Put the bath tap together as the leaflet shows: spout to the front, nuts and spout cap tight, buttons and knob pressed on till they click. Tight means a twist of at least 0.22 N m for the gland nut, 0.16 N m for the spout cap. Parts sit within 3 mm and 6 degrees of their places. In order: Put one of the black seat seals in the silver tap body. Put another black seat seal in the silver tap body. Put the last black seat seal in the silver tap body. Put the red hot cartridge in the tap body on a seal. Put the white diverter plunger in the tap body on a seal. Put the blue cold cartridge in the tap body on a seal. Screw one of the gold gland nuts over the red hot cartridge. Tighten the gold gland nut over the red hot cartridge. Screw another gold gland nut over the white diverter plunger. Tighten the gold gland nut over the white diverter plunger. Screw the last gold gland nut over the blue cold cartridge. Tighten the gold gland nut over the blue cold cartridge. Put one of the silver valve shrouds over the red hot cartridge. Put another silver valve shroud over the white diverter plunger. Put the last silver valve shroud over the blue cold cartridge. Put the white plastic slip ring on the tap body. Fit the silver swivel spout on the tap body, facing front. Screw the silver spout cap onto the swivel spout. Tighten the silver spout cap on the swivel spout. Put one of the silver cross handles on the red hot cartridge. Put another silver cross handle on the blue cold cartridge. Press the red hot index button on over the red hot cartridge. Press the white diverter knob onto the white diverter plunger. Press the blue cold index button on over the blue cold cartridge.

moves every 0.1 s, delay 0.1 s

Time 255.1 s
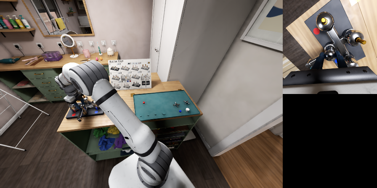C542 R389640369500600500551500586036e459546319 E469543

R501500500501554499500
R501500500501554499500
R501500500501553499500
R501500500501553499500
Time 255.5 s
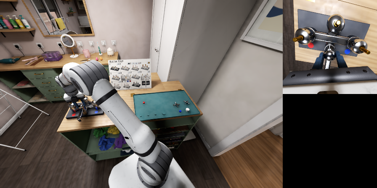C542 R389640369499600500597501522036e459546319 E469543

R501500500501554499500
R501500500501554499500
R501500500500553499500
R500500500500553499500
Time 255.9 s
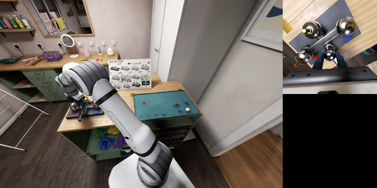C542 R389640369499600500589501454036e460545319 E469543

R500500500500554499500
R500500500500554499500
R500500500500554499500
R500500500500553499500
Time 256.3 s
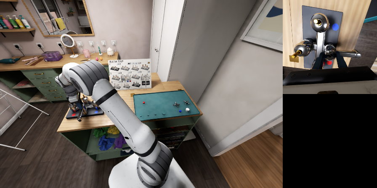C542 R389640369500600500518500402036e459546319 E469543

R500500500500553499500
R500500500500542499500
R500500500500521500500
hold
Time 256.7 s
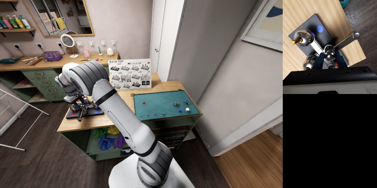C542 R389640369500600500462500407036e459546320 E469543

hold
R500500500500499500515
R500500500500500500507
R500500500500500500500
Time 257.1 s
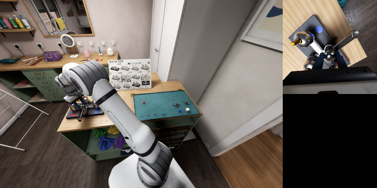C542 R389640369500600500461500408041e459546320 E469543

hold
R500499500500496500500
R500499500500478500500
R500500500500458500500
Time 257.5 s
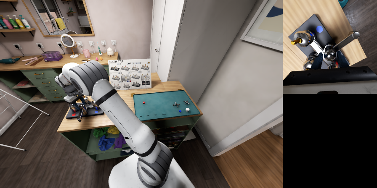C542 R389640369500600500467500406043e459546320 E469543

R500500500500448500500
R501500500499446500500
R501500500499447500500
R500500500499447501500
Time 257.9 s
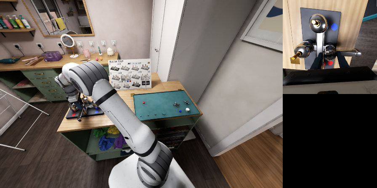C542 R389640369500600500550500414043e459546319 E469543

R500499499499446501500
R500499500500446500500
R500500500500447500500
R500500500499447500500
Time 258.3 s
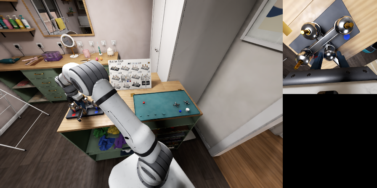C542 R389640369500600500594500467043e459546319 E469543

R500500500499447500500
R500500500500447500500
R500500500500446500500
R500499500499446500500
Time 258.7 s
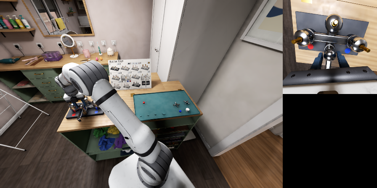C542 R389640369500600500584500554043e459546319 E469543

R500499500499447500500
R500500500499447500500
R501500499500447501500
R501500500500447501500
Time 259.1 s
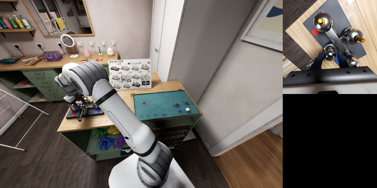C542 R389640369500600500520500598043e459546319 E469543

R500499500500446500500
R500500500499446500500
R500500500499447500500
R500500500500447500500
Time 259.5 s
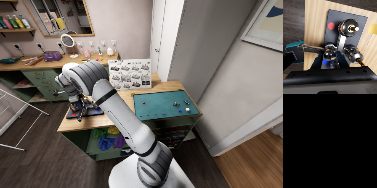C542 R389640369500600500443500582043e459546320 E469543

R500500500500446500500
R500500500500447500500
R500499500499447501500
R500499499499450501500
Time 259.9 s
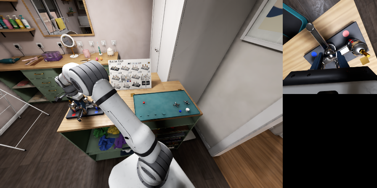C542 R389640369500600500403500526043e459546319 E469543

R500500500500469500500
R500500500500489500500
hold
R501500500500500500484
